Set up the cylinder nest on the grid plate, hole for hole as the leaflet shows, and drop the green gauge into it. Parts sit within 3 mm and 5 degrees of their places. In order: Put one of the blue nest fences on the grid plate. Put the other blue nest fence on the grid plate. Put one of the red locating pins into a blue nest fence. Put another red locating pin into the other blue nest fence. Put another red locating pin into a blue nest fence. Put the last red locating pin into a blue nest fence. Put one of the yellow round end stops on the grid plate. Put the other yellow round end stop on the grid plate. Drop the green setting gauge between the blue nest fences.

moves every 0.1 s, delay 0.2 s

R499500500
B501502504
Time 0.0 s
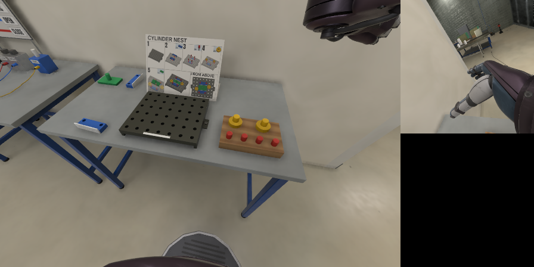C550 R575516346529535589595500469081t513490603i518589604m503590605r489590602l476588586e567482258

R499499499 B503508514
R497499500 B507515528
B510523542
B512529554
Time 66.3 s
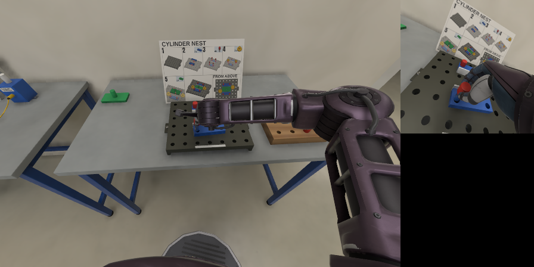C550 R494596354475595517517487598017t512522604i519552605m505552605r491536547l482535543e564543302

hold
hold
hold
hold
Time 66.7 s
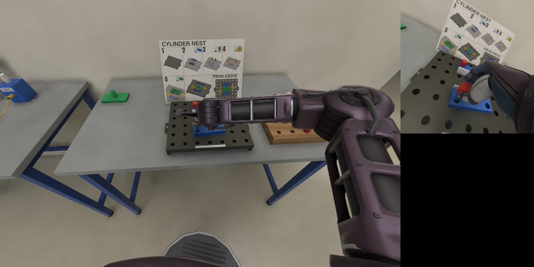C550 R494596354475595517517487598017t512522604i519552605m505552605r491536547l482535543e564542302

R500498499
R500496499
R499496499
R499498499500500499500
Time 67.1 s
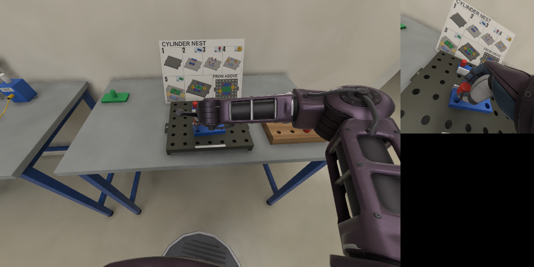C550 R494596354475595517517487598017t512522604i519552605m505552605r491536547l482535543e564542302

hold
hold
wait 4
R499500500499500500500
R499500501497500500500
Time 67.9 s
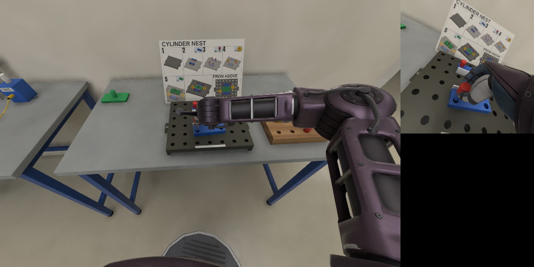C550 R494595354476596517517487598017t512522604i519552605m505552605r491536547l482535543e564542302

R499501501497500499500
R500501500
R500502499
R499504499
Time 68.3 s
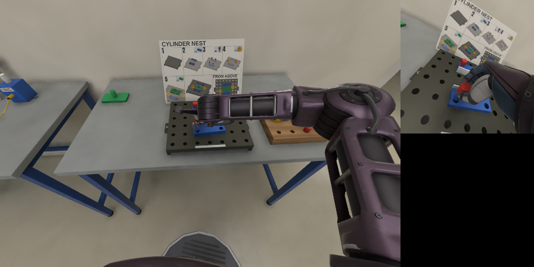C550 R494596354477596514517490598017t512522604i519552605m505552605r491536547l482535543e563541302

R499505499
R499506499
R499505499
R499505499
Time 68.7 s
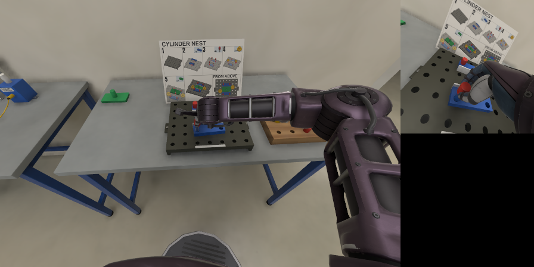C550 R494598354477596514517490598018t512522604i519552605m505552605r491536547l482535543e563542303

R499505500
R499505500
R499505499
R499505499
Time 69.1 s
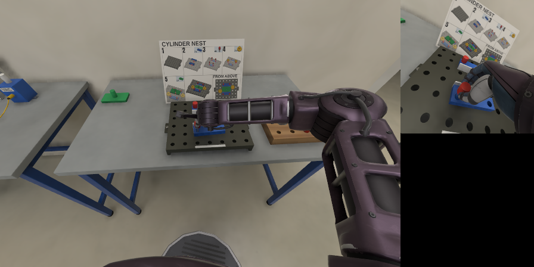C550 R494600354477596514517490598018t512522604i519552605m505552605r491536547l482535543e563544303

R499505499
R499506499
R499499500
hold
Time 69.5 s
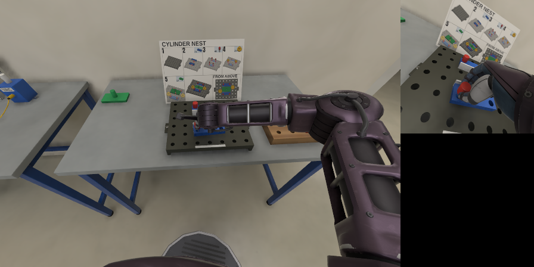C550 R494602354477596514517490598017t512522604i519552605m505552605r491536547l482535543e563545303

hold
hold
hold
hold
